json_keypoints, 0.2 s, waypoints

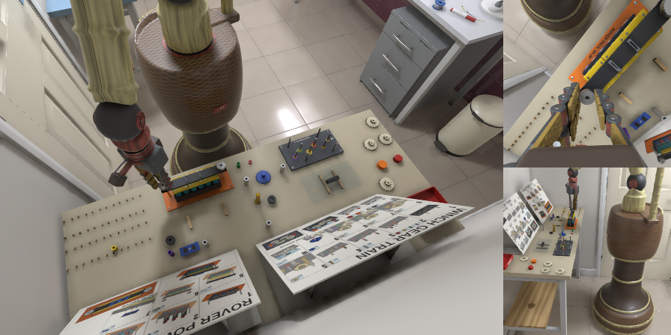R 422 -313 108, -1 1 -100, 86 51 0, 23. Base. Camera 812 -298 774, -38 29 -88, 57 82 2
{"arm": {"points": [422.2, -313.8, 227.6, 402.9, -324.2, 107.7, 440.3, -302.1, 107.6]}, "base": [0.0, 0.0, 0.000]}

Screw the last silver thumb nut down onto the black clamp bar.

{"arm": {"points": [421.8, -313.6, 227.9, 411.2, -314.0, 107.9, 431.5, -313.0, 107.8]}}
